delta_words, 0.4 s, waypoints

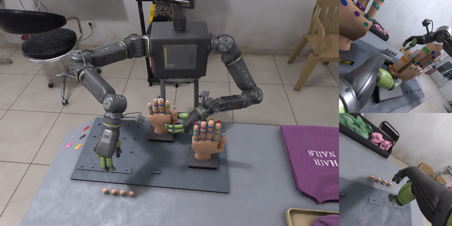R -235 726 406, -3 100 -8, -31 -9 -95, 41, tips 14 19 124, 24 74 126, 7 75 125, -10 40 66, -21 39 59. L -36 769 619, -98 15 11, 11 1 99, 22, tips 15 -29 124, 24 -66 126, 7 -66 125, -11 -43 56, -22 -41 51. Base. Camera 871, -3 75 66, 100 4 0

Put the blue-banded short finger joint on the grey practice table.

R right 76 up 93 away 91 ccw 7 open 1t500500500i500500500m500500500r500500500l500500500 L down 3 away 1 tipaway 0 close 15t501472489i497517495m499516493r500500500l500500500 B500500500
